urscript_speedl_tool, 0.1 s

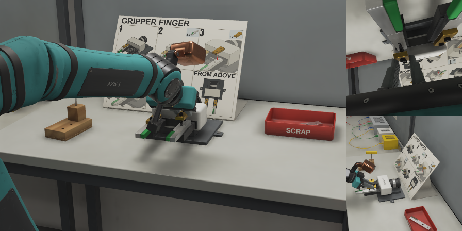R 16 432 1248, 25 59 76, -95 0 32, 21. Base. Camera 536, -1 34 94, 100 2 0

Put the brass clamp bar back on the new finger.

speedl(in_tool([0.027, 0.004, 0.014, 0.00, 0.00, 0.00]), a=5)
rq_move(254)
set_base([0.000, 0.000, 0.00])
